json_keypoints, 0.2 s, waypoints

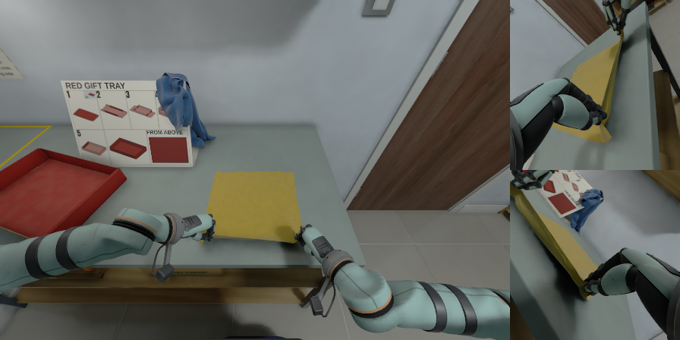R 398 -117 817, 46 18 -87, 80 34 49, 0, tips 13 37 105, 18 42 106, 3 36 104. L 399 121 823, 7 -8 -99, -65 75 -11, 0, tips 11 -40 102, 17 -36 103, 4 -36 104. Base. Head 0 36. Camera 176 0 1316, 69 0 -73, 0 -100 0
{"right": {"points": [342.7, -138.8, 921.9, 389.5, -120.3, 812.5, 405.5, -113.6, 822.3], "thumb": [13.2, 36.7, 105.1], "index": [18.1, 42.3, 105.6], "middle": [3.2, 36.1, 104.1]}, "left": {"points": [390.5, 130.7, 942.4, 392.7, 128.1, 822.1, 405.8, 113.1, 824.3], "thumb": [11.2, -39.6, 102.3], "index": [17.5, -36.0, 103.2], "middle": [3.9, -35.8, 103.8]}, "base": [0.0, 0.0, 0.000], "head": [0.001, 0.629]}

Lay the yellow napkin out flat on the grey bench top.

{"right": {"points": [340.8, -143.5, 918.7, 383.2, -121.8, 808.1, 398.6, -113.1, 817.6], "thumb": [16.5, 64.7, 90.9], "index": [15.4, 22.9, 95.4], "middle": [4.8, 29.0, 99.6]}, "left": {"points": [382.6, 130.8, 937.0, 384.7, 128.1, 816.6, 397.6, 113.1, 818.9], "thumb": [15.7, -58.7, 92.0], "index": [15.1, -21.8, 95.0], "middle": [4.3, -29.4, 99.9]}, "base": [0.0, -0.2, 0.000], "head": [0.003, 0.631]}
